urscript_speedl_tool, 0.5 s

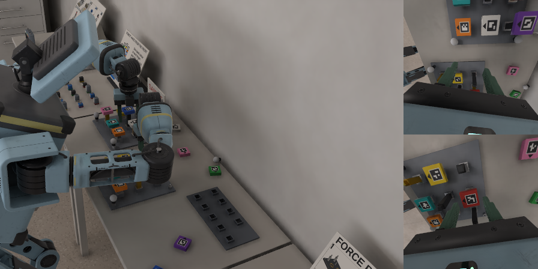R -132 1001 1398, 0 100 0, 88 0 48, 55. L -226 952 1544, 0 100 -1, 97 0 23, 58. Base. Camera 1114, 3 55 84, 100 -6 0

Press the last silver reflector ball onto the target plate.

speedl(in_tool([-0.017, 0.061, -0.039, -0.03, -0.20, -0.49]), a=5) # right
rq_move(131) # right
speedl(in_tool([0.000, 0.000, 0.000, 0.00, 0.00, 0.00]), a=5) # left
rq_move(120) # left
set_base([0.000, 0.000, 0.000])
